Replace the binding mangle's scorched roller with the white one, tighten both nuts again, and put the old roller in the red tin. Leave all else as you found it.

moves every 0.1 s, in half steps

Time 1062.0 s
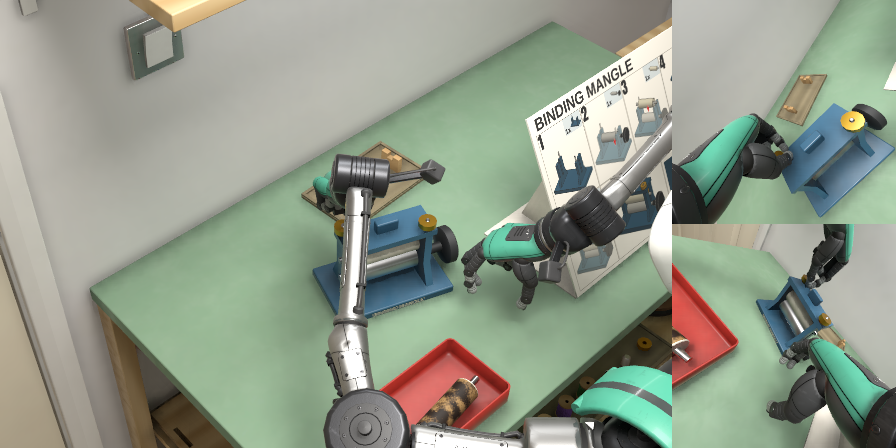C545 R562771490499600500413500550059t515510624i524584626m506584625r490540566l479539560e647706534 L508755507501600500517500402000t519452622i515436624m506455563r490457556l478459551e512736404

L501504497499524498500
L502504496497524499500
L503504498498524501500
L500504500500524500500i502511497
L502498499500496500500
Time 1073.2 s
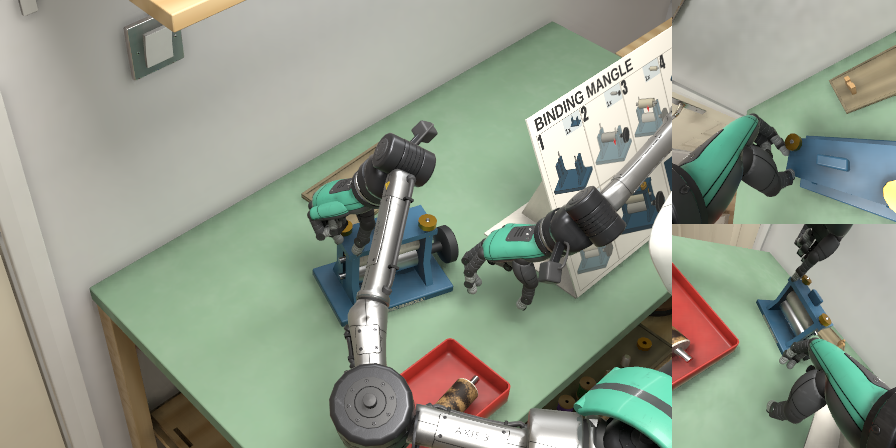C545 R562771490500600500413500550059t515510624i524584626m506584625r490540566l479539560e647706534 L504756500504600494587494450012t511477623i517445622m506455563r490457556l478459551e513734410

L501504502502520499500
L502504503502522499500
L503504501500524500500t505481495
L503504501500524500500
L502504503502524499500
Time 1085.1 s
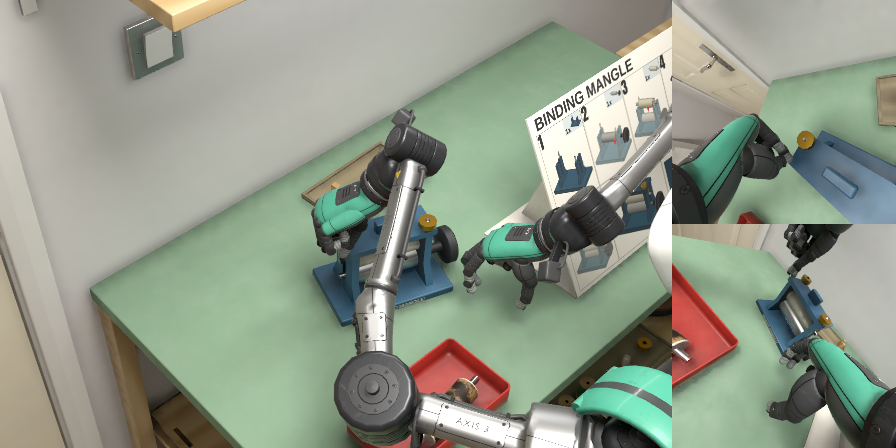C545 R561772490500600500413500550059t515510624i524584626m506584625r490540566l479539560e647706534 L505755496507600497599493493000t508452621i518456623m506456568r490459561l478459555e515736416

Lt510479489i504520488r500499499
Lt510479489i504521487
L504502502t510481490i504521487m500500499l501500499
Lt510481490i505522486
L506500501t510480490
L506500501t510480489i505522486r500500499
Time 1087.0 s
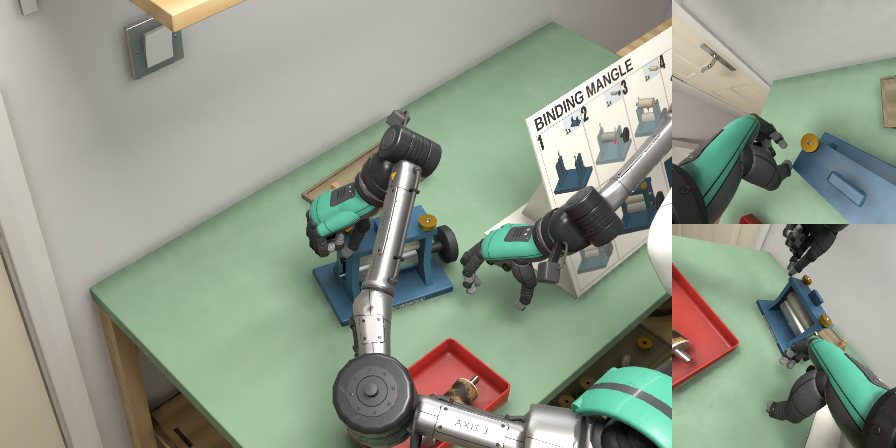C545 R561772490500600500413500550059t515510624i524584626m506584625r490540566l479539560e647706534 L503755495507600497600493493007t512465621i515429625m506456574r490461565l478460558e515736416

Lt506522503l501500501
Lt506522503
Lt501506501l501500501
Lt499498501
Lt498494500
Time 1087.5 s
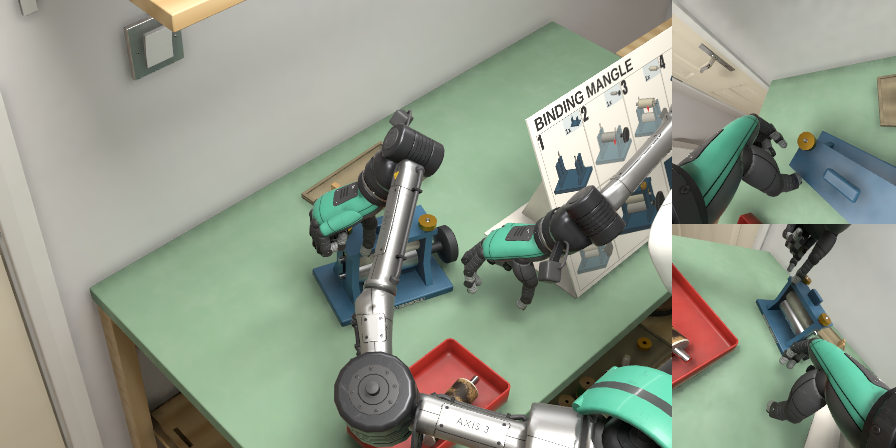C545 R562772490500600500413500550059t515510624i524584626m506584625r490540566l479539560e647706534 L504756496507600497599493493028t516485625i515428626m506456574r490460566l479460559e515736416

Lt498493500
Lt499493499
Lt500494499
Lt500495499
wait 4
Lt501499500
hold
hold
hold
Lt502499501
Lt502500501
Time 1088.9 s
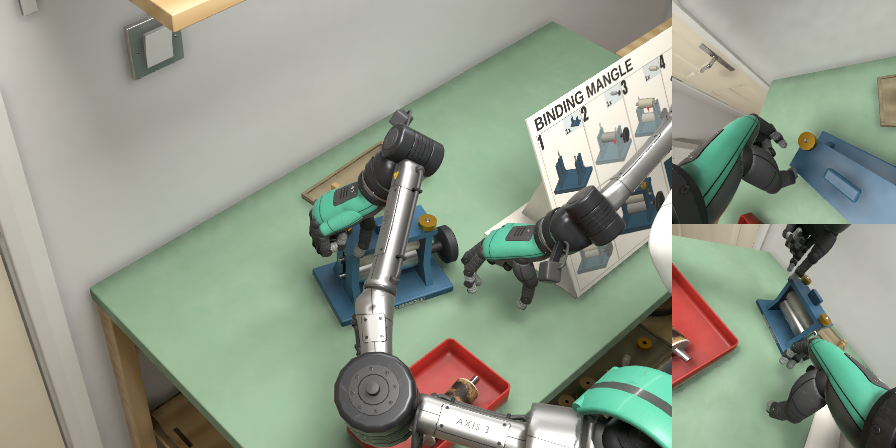C545 R562771490500600500413500550059t515510624i524584626m506584625r490540566l479539560e647706534 L504755496507600497599493493020t515477625i515428626m506456574r490460566l479460559e515736416

L500502500
hold
L500502500
hold
Li500501500
L500500500501500502500t502500500
L502496499501502506500t502500499e497490492
L502492499503504508500t502501499i500499500
L503488498503504508500e495482489
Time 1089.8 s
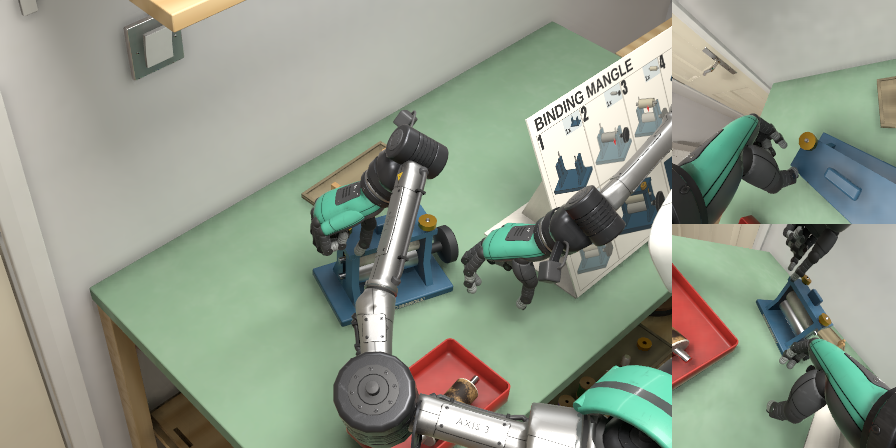C545 R562771490499600500413500550059t515510624i524584626m506584625r490540566l479539560e647706534 L504755496504600498600496491020t516477624i515428626m506456574r490460566l479460559e515734415

L503488498501506506500t499502500i500498500
L502486499503508505500e494482487
L500484500502510503500t499503501i500497500
L500484500501514502500t499502500i500499500e497480488
L500482504500518500500t499505500i499495500
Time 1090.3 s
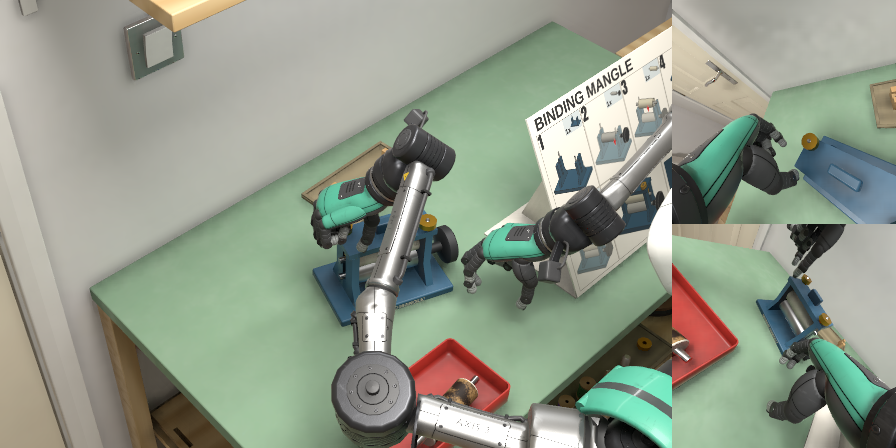C545 R562772490500600500413500550059t515510624i524584626m506584625r490540566l479539560e647706534 L504752496500600500599500484025t516480625i515426626m506456574r490460566l479460559e513730412

L501482509500520500500t500501500i499500500
L500488512500522500500t500505500i500495500
L500490514500524500500t500501500i501500500
L500492514500524500500t500506500i500494500
L502496515500524500500t500501500i500499500
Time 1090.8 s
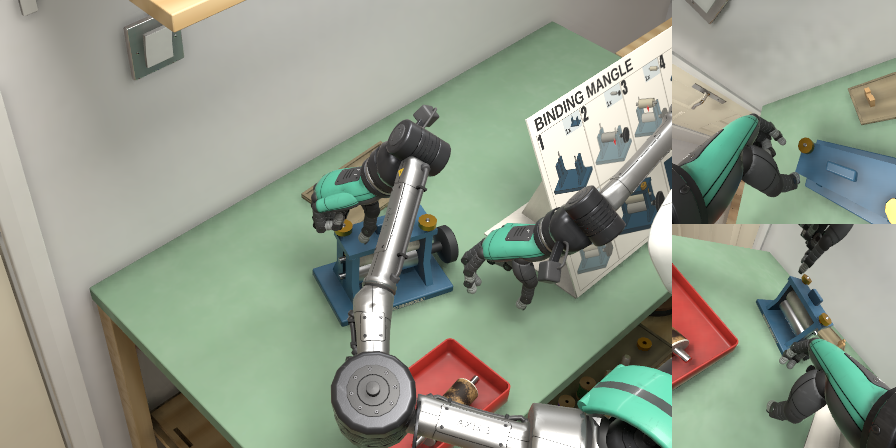C545 R562772490500600500413500550059t515510624i524584626m506584625r490540566l479539560e647706534 L504748499499600499593500463032t515485624i515421626m506456574r490460566l479460559e513729411

L502498515502522499500t500505500i500494500
L501498513502522499500t500501500i500499500
L501498513500522500500t500506500i500494500
L501500513500522500500t500501500i500499500
L502500515500520500500t500506500i500494500
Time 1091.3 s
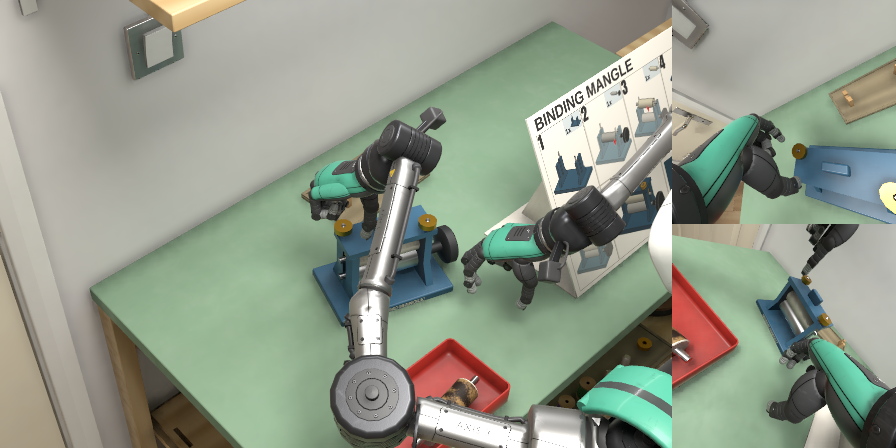C545 R562772490500600500413500550059t515510624i524584626m506584625r490540566l479539560e647706534 L504748503500600499583500445040t515491624i515415626m506456574r490460566l479460559e513730410

L501498513500518500500t500503500i500499500e501496497
L503498512501516502500t500507500i500494500
L502498511503516501500t500503500i500498500
L501502509502514499500t500507500i500493500
L499500510500512500500t500507500i500493500
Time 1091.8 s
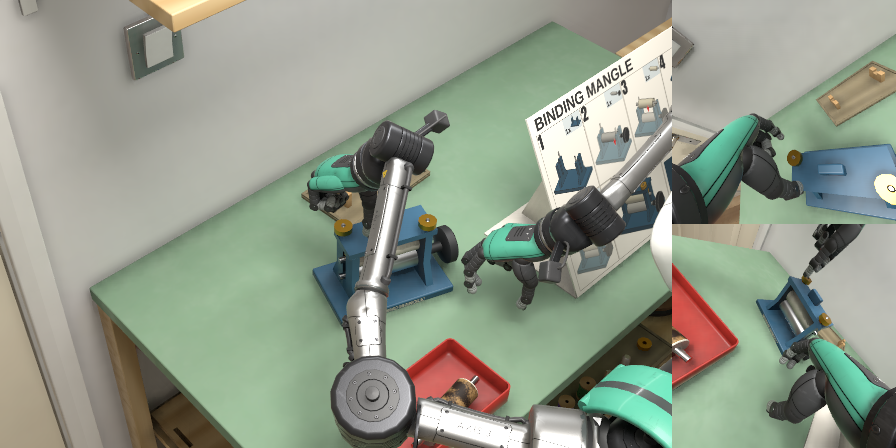C545 R562772490500600500413500550059t515510624i524584626m506584625r490540566l479539560e647706534 L505748506500600500574500433050t515498625i515409626m506456574r490460566l479460559e513730410

hold
L501500502500502500500
hold
L500498500
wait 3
Li501499500m500500502
Lt500503500i503496500m499498516
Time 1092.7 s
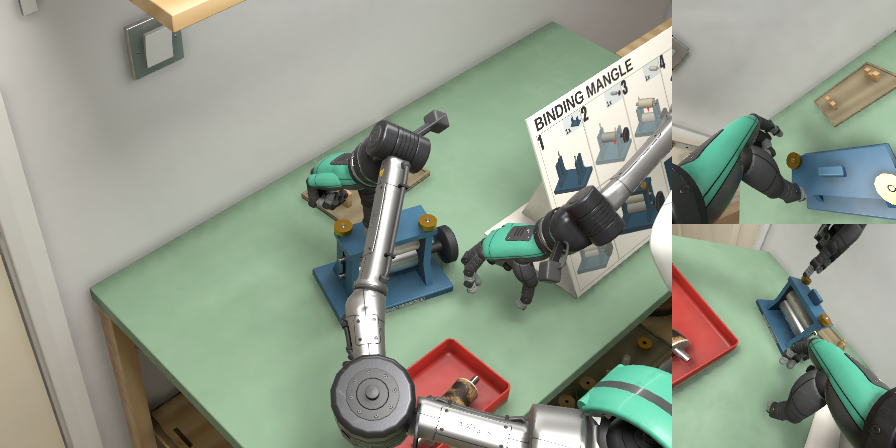C545 R562772490500600500413500550059t515510624i524584626m506584625r490540566l479539560e647706534 L505748507500600500572500431059t515503625i515403626m506456575r490460566l479460559e513730410

Lt500506499i506494499m498481538
Lt500507499i507493499m499457546
Lt500506499m501444532
Lm502456511
Li501497499m501477501
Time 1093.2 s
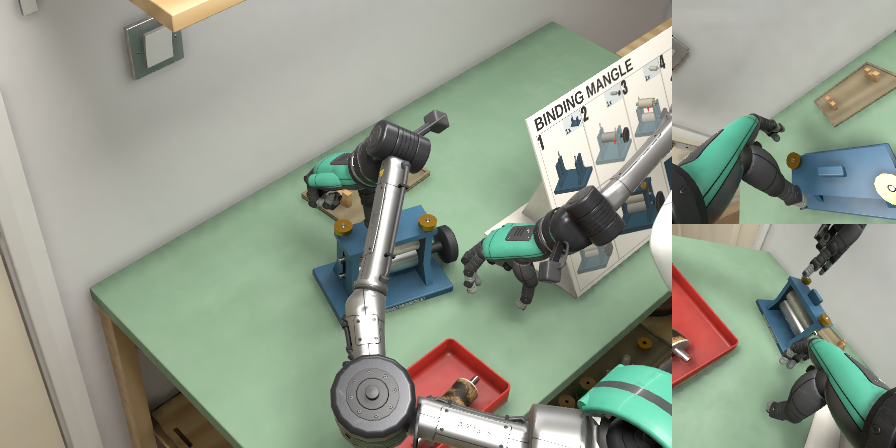C545 R562772490500600500413500550059t515510624i524584626m506584625r490540566l479539560e647706534 L505748507500600500572500431096t515512623i523397625m506402626r490460566l479460559e513730410

hold
hold
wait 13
Lt500495501i501501500m500501499
Lt500489502i501507501m500507500
Lt500485501i500511500m500512500
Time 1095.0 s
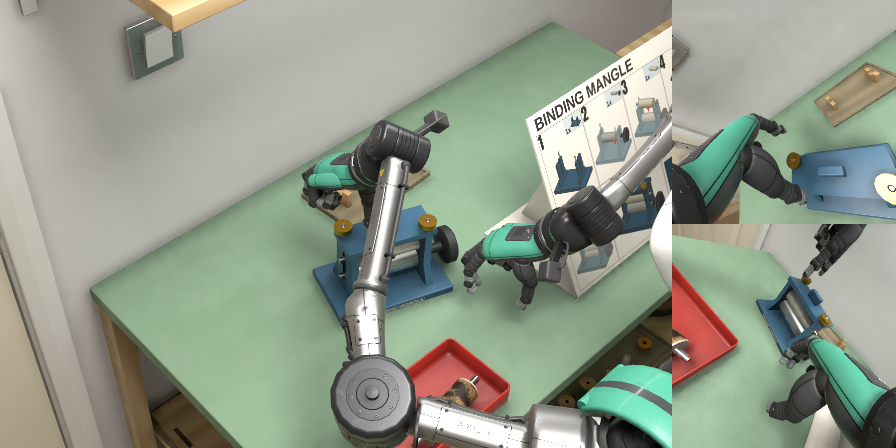C545 R562772490500600500413500550059t515510624i524584626m506584625r490540566l479539560e647706534 L505748507500600500572500431089t515504625i524403627m506398625r490460566l479460559e513730410

Lm500512500
Lt500497500i500504498m500510500
Lt500498500i500500499m500505500
Lt500495500m500501500
L501502497t501477498i500509500m500507499r500500498l500500499
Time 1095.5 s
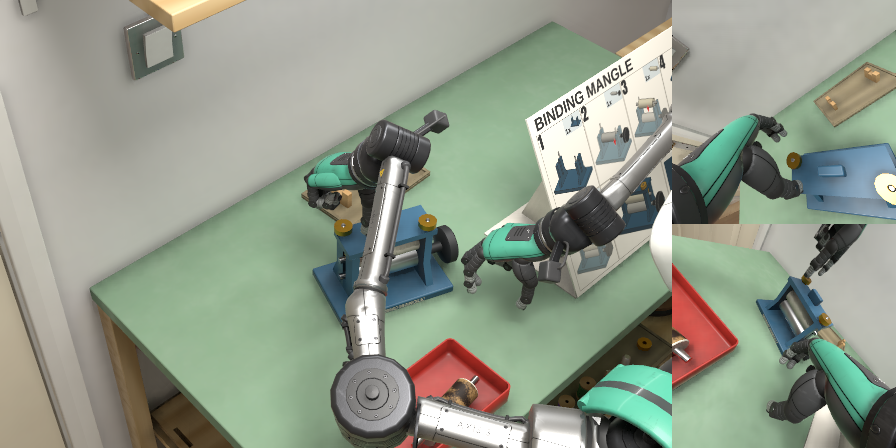C545 R562772490500600500413500550059t515510624i524584626m506584625r490540566l479539560e647706534 L505748507500600500572500431070t515494625i523409625m506410625r490460566l479460559e513730410

Lt500499500i500504500m500503500r500500499l500501500
L501504497t500499500i500507500m500508500r500500501
L502508499t499499500i500509500m500510500r500500501
L500510500i500512500m500512500
L500512500t500496500i500505500m500505500
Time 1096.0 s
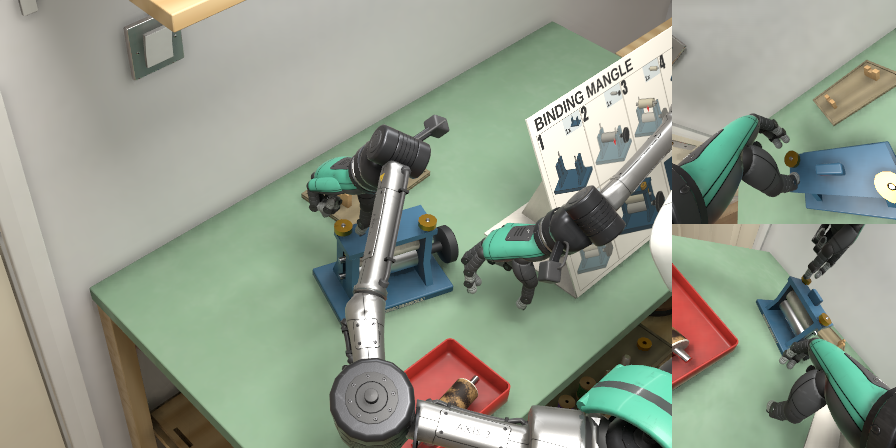C545 R562772490500600500413500550059t515510624i524584626m506584625r490540566l479539560e647706534 L505750507499600500572500431045t515484624i523424625m506424625r490460566l479461559e513730410

L499512498t500497500i500505500m500505500
L501512497t500497500
L502510499t500496500
L500508500t501493499i500504499m500503499
L500508500t502481496i499510498m500509497r500500497l500499498
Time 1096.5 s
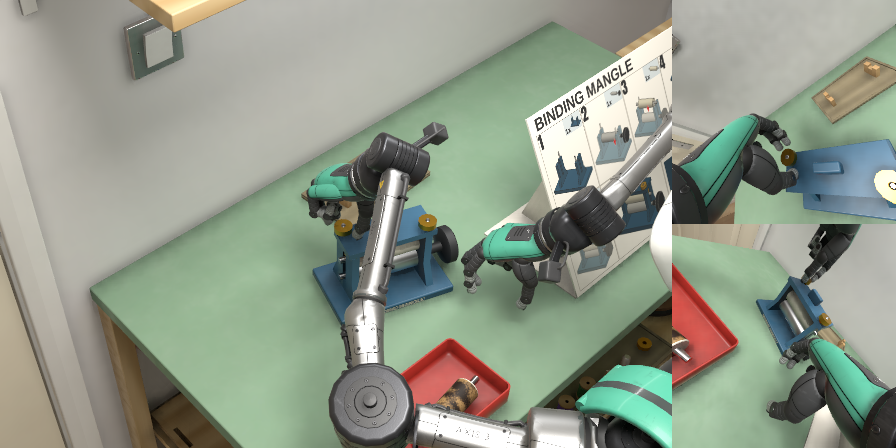C545 R562772490500600500413500550059t515510624i524584626m506584625r490540566l479539560e647706534 L505753507499600500572500431033t515477624i523429625m506429624r490460566l479461559e513732409

L500508500t500499500i501500500m500499500r499500500l500499500
Lt499505501i501497501r500500501l500500501
L500502500t499509502i501494501
L500502500t500504501i500498500
L500502500t500501500
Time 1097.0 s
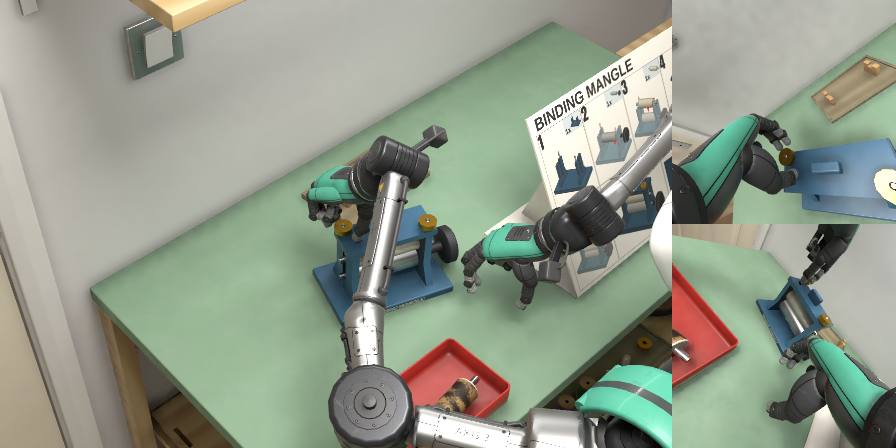C545 R562772490500600500413500550059t515510624i524584626m506584625r490540566l479539560e647706534 L505754507500600500572500431037t515480625i524428625m506428625r490460566l479461560e513733409

hold
hold
L500500500
hold
L500502500t500499500
hold
hold
L500504500
hold
L500500500
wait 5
Lt500497500i500501500m500501500
Lt501495500r500500499
Lt501483496i499508498m500507498r500500498l500500498
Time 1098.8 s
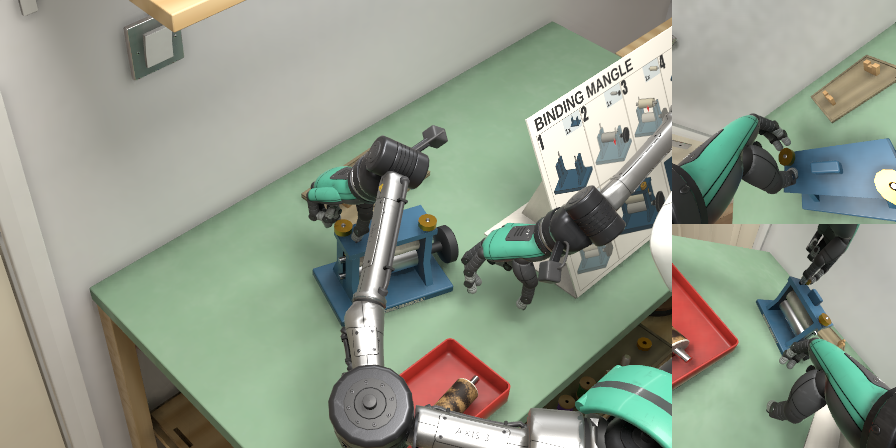C545 R562771490500600500413500550059t515510624i524584626m506584625r490540566l479539560e647706534 L505754507500600500572500431034t515477624i524428625m506428625r490460566l479461560e513733409

Lt503470490i498515496m500514495r500500497l501500497
Lt503471489i498515496m500515495r500500497
Lt504470488i498513497m500512496r500500497l501499497
Lt504467485i498515495m499513495r500500497
Lt505465483i498518494m499516494r500500497l500500498
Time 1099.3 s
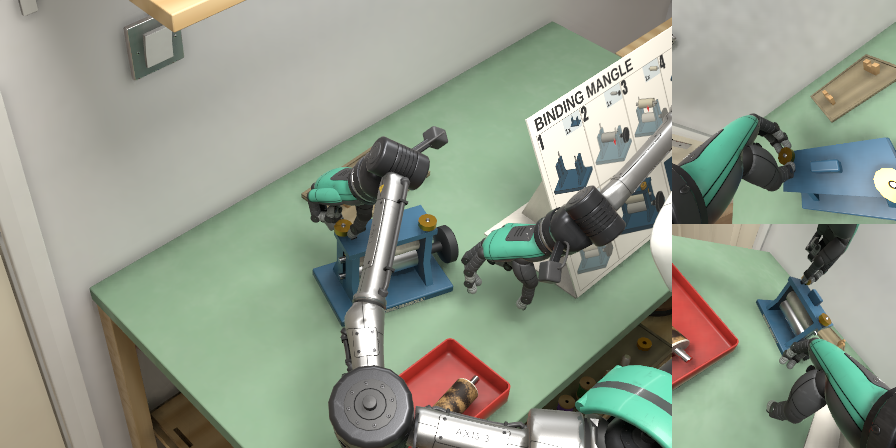C545 R562771490499600500413500550059t515510624i524584626m506584625r490540566l479539560e647706534 L505754507500600500572500431019t515469623i523435624m506435623r490460562l479460555e513733409

Lt505464483i498519494m499517494r500500497l500500498
Lm500516494l500500498
Lr500499497l500499498
L500500500
hold
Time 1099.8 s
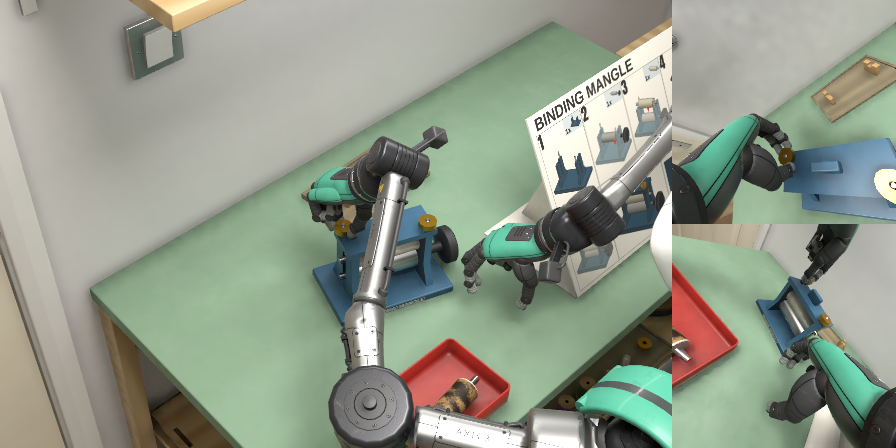C545 R562771490500600500413500550059t515510624i524584626m506584625r490540566l479539560e647706534 L505754507499600500572500431018t514469623i523436625m505436624r490459557l479460552e513733409

Lt506463482r500499499l500499499
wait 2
L500500500500506500500r499499499l500499499
L499500498500510500500
L499502498500510500500
L500502500500510500500
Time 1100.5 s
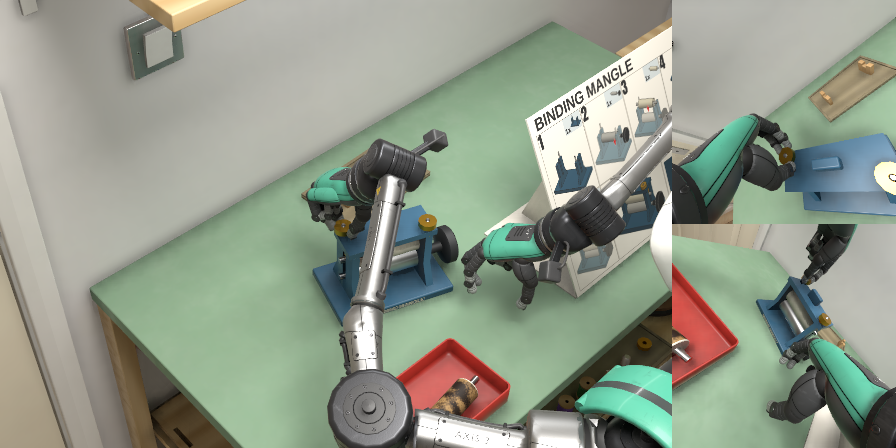C545 R562771490499600500413500550059t515510624i524584626m506584625r490540566l479539560e647706534 L505754506499600500568501427018t516469623i523435625m505436624r490458556l478458551e513733407

L500502500500512500500
L500502500499512498500
L500502500499510498500
L500502500500510500500t503464482i498520492r500499500
L500502500500512500500
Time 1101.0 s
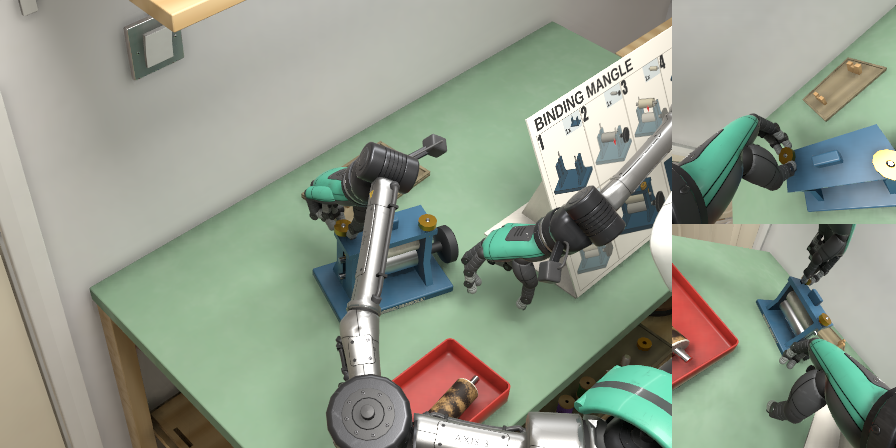C545 R562772490500600500413500550059t515510624i524584626m506584625r490540566l479539560e647706534 L505754506500600500561500421018t517469623i524435625m505437624r490458556l478458551e512734406

L500502500500512500500
L500502500500510500500
L501500502500510500500
L501500502500512500500t500465483i495518493
L501502502500512500500
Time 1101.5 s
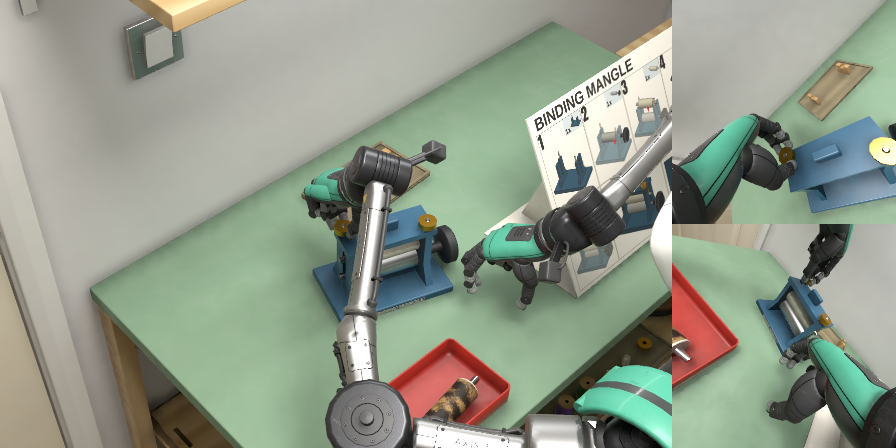C545 R562772490500600500413500550059t515510624i524584626m506584625r490540566l479539560e647706534 L505754506499600500553500415017t519468623i525436624m505437624r490457556l478458551e512734405

L500500500500512500500
L500500500500512500500
L500500500500512500500
L500500500500510500500
L501500502500510500500t497466483
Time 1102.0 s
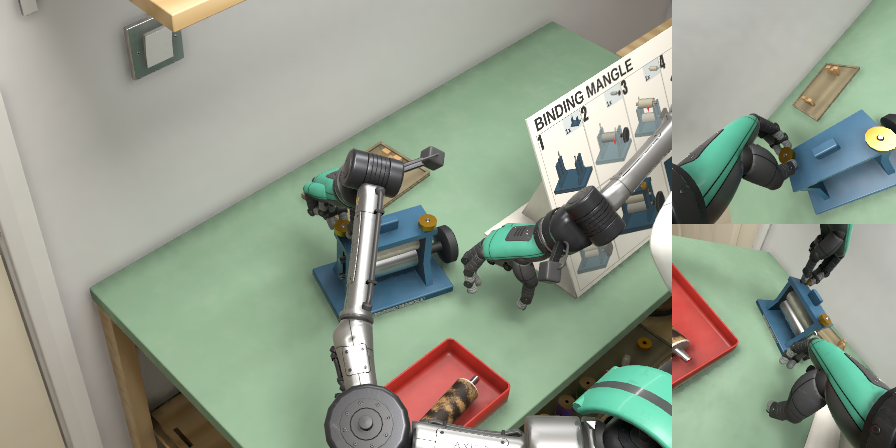C545 R562772490500600500413500550059t515510624i524584626m506584625r490540566l479539560e647706534 L505754506499600500544500410017t520467623i523435625m504437624r490457556l478458551e512735404

L501500502499512498500
L501500502499512498500
L503500501500512500500
L503500501500510500500t495466483i498520492
hold
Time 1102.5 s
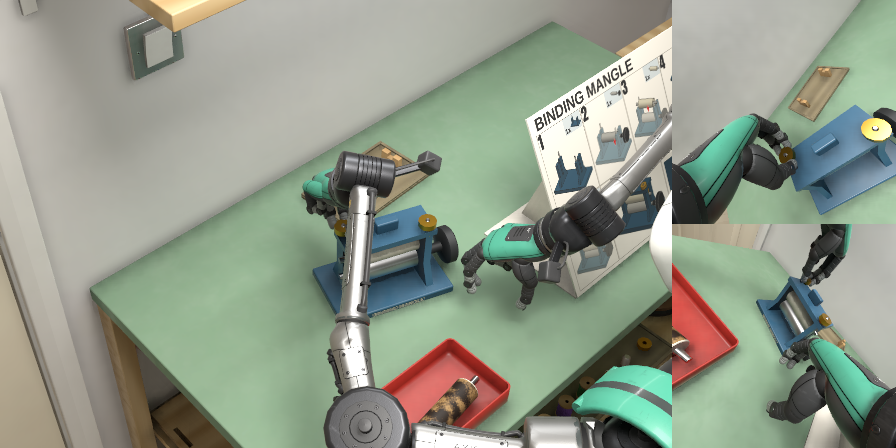C545 R561772490500600500413500550059t515510624i524584626m506584625r490540566l479539560e647706534 L504754506500600500536500407016t520467623i523435625m504438624r490457556l478458551e512735404

L503500501500506500500
hold
L503500501500506500500t493466483
L504500502500506500500
L504500502500506500500
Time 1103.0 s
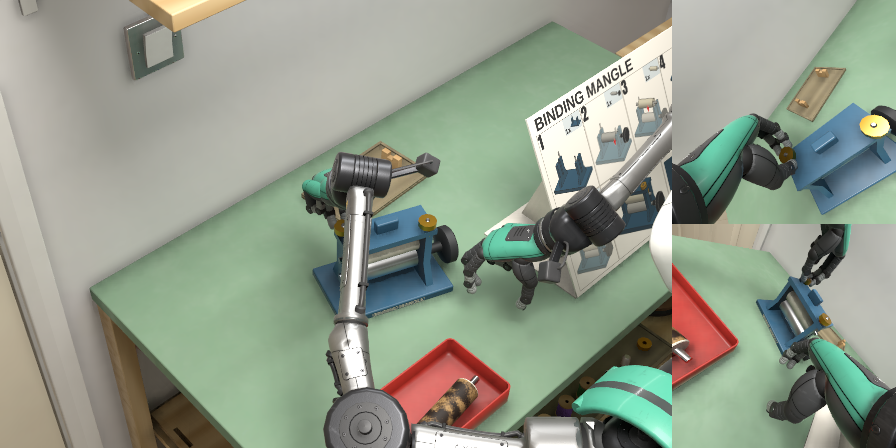C545 R561772490500600500413500550059t515510624i524584626m506584625r490540566l479539560e647706534 L504754506500600500533500406016t520467623i524435625m504438624r490457556l478458551e512735403

L504500502500506500500
L504500502500506500500
L504500502500506500500t492466483
L503500501500506500500
L503500501500506500500
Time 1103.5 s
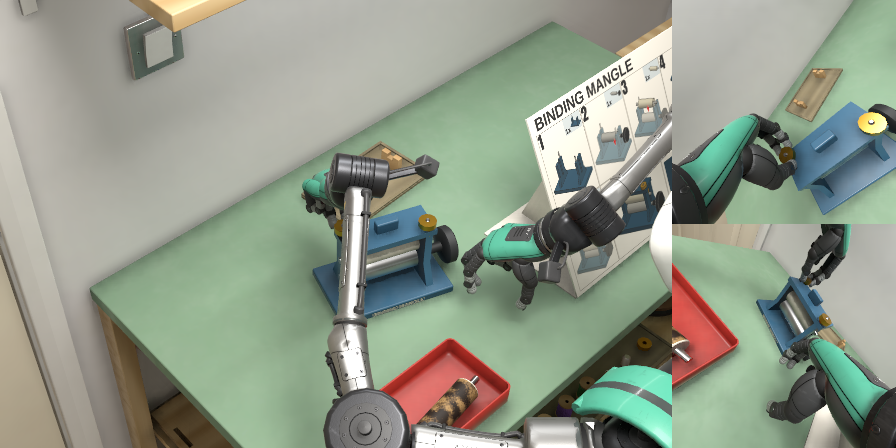C545 R561772490500600500413500550059t515510624i524584626m506584625r490540566l479539560e647706534 L504754506500600500530500405016t519467623i524435625m504438624r490457556l478458551e512736403

L504500502500506500500
L504500502500506500500t491466483
L504500502500506500500
L504500502500506500500
L504500502499506498500
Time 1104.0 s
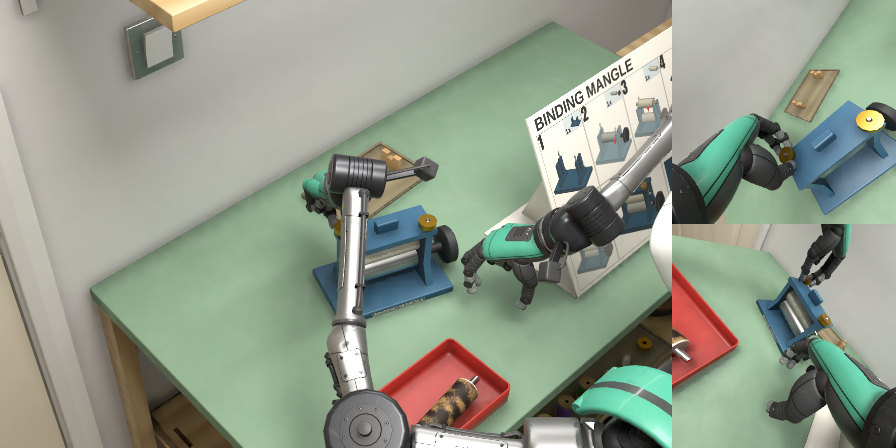C545 R562772490500600500413500550059t515510624i524584626m506584625r490540566l479539560e647706534 L504754506499600500527501404016t517468623i524435625m504438624r490457556l478458551e512736403

L503500501499506498500
L503500501500508500500
hold
L503500501500506500500
L504500502498506501500
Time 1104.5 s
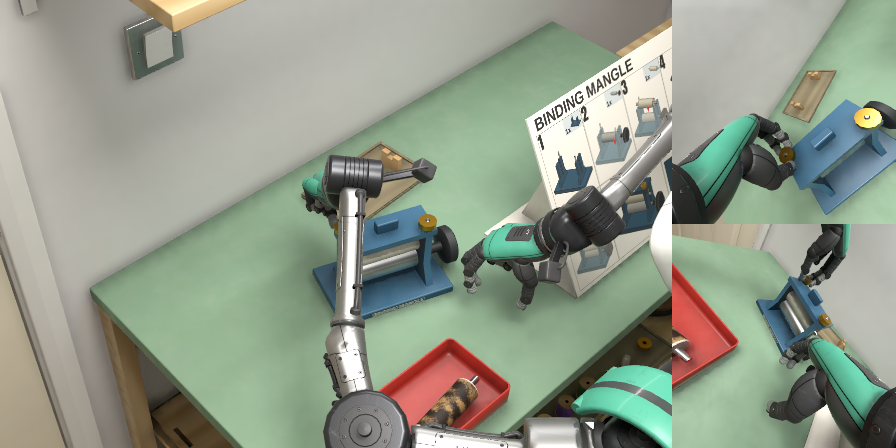C545 R562772490500600500413500550059t515510624i524584626m506584625r490540566l479539560e647706534 L504754506500600500524500403017t516468623i524435625m504438624r490457556l478458551e512736403

L504500502498506501500
L503500501500508500500
L500500500500500500500
hold
hold
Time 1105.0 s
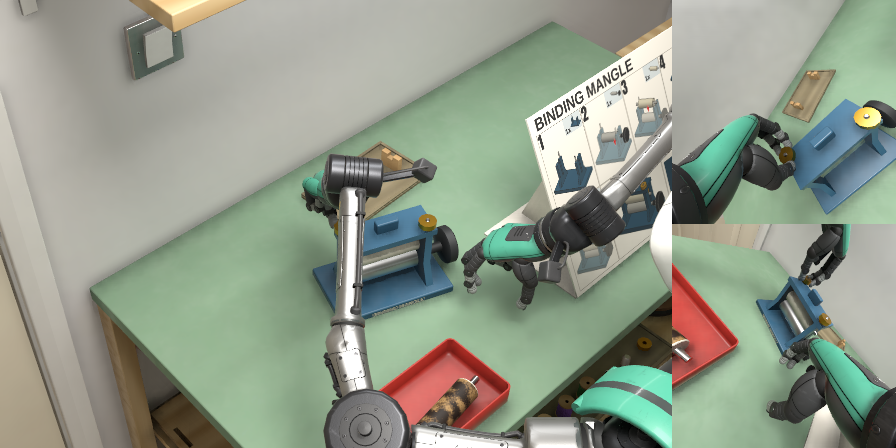C545 R562771490500600500413500550059t515510624i524584626m506584625r490540566l479539560e647706534 L504754506499600500524500403017t516468623i524435625m504438624r490457556l478458551e512736403

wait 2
Lt496476490i497515495m501510495
Lt498493498i499504499m501503499
Lt500501500i500499500m500499500
Lt499501500i500499500m500499500
L503500501t499501500i500499500m500498500
Lt499502500i500498500m500497500
Lt498508500i500494500m500493501r500501502l500501501
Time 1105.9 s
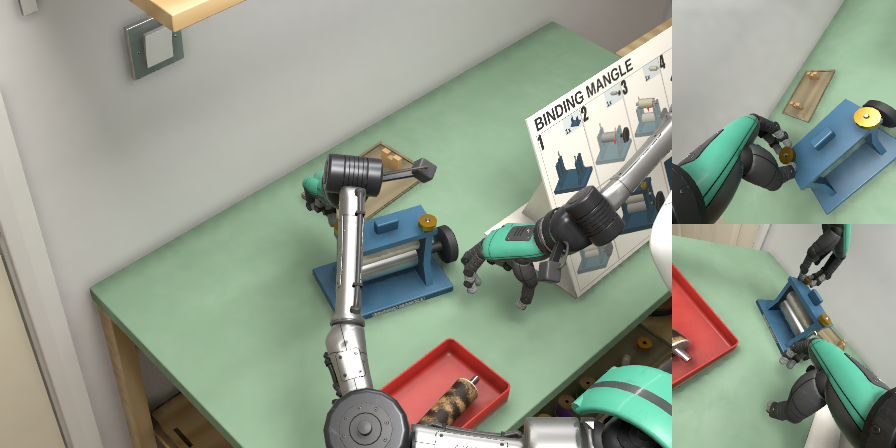C545 R562772490500600500413500550059t515510624i524584626m506584625r490540566l479539560e647706534 L504754506499600500523500403023t517471624i524432625m504434624r490457556l478458551e512736404

Lt498514500i500490500m501487501r500503503l500501503
Lt498515500i499493500m502489501r500502506l501502505
Lt499512500m502495500r500500504l500501503
Lt499507500m501500500r500500503l501501505
Lr500500502l501501504
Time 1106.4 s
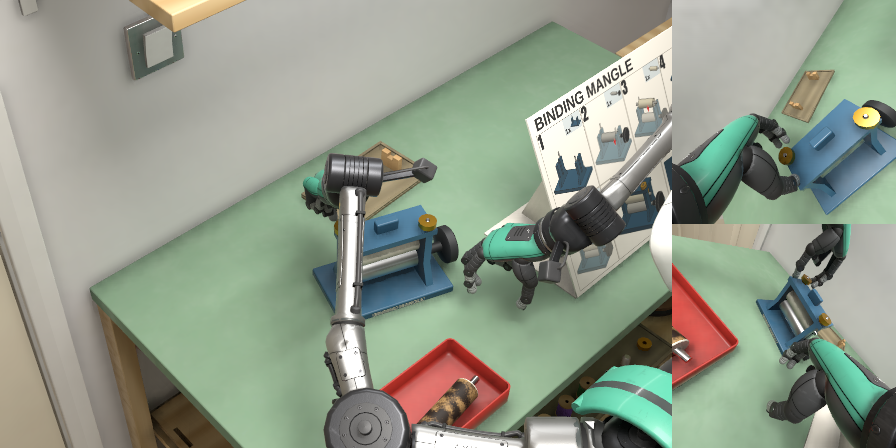C545 R562772490500600500413500550059t515510624i524584626m506584625r490540566l479539560e647706534 L504754506499600500523500403050t514488624i524424625m506423625r490459562l478460556e512736404

Lt500501500r500500502l501501503
Lt500499501r500500502
Lt501497501r500500502l500500501
Lt501496501r500500502
Lt501496500
Rt500499500i500502500m500501500 L500498500t501498500i500498500m500498500
R502498499 L500492500
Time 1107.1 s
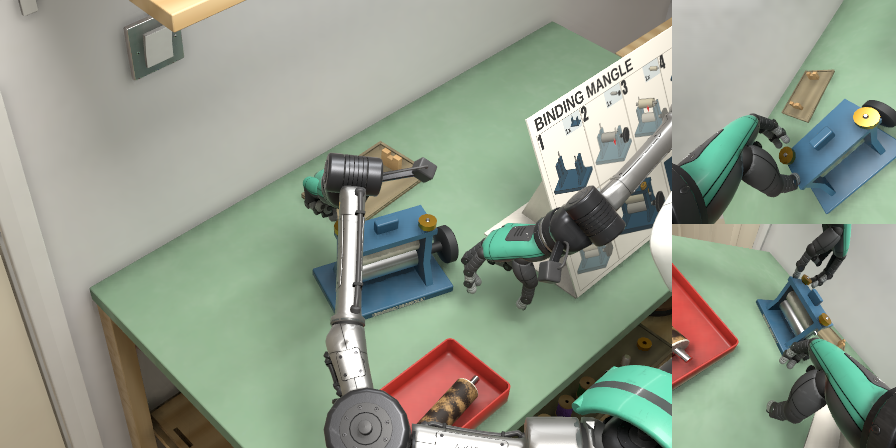C545 R562772490500600500413500550060t515509624i524585626m506584625r490540566l479539560e647706534 L504754506499600500523500403048t515485625i524423625m506422625r490459566l479461560e512736404

R504498500t500497500i500503500m500503500 L500482500t500502500i500495500m500495500
R507496500 L500474500t500503500
R509496499500502500500t500497500i500502500m500503500 L501472497
R509494499i500502500m500502500 L498476497t500505500i500496500m500496500
R509494499t500497500i500502500m500503500 L495478492t500503500i500497500m500497500
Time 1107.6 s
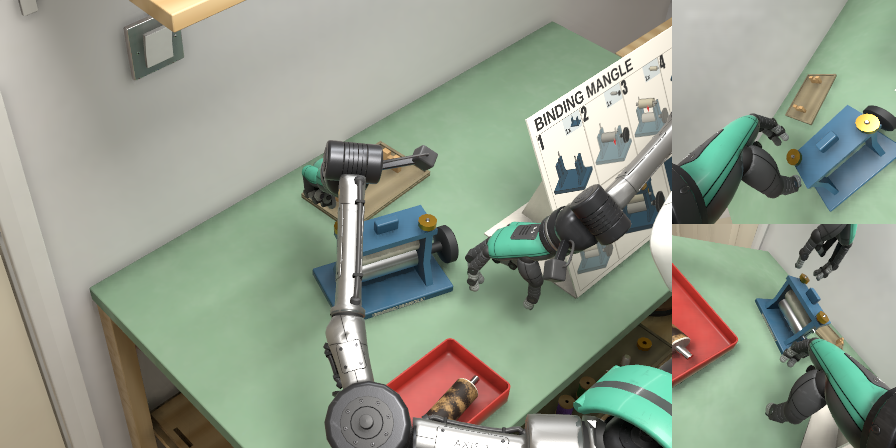C545 R563771490499600500414500550067t515506624i524588626m507588625r490540566l479539560e648706534 L504748506499600500523500403058t515490625i524417625m506417625r490459566l479461560e512734405

R509494499t500497500i500503500m500503500 L487478482t500507500i500493500m500493500
R511494498500502500500t500497500 L479478473t500502500i500498500m500498500
R511494498t500496500i500504500m500503500 L473480465t500507500i500493500m500493500
R511494498 L471484461t500503500i500497500m500497500
R511494498t500496500i500504500m500504500 L473490460t500508500i500492500m500492500
